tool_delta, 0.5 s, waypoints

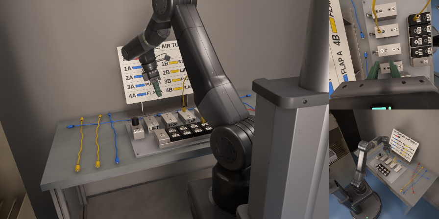R -55 354 1067, 21 98 5, 23 0 -97, 29. Base. Camera 523, -3 38 92, 100 7 0

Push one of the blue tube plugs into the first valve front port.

R412585482500454436500 B500500500
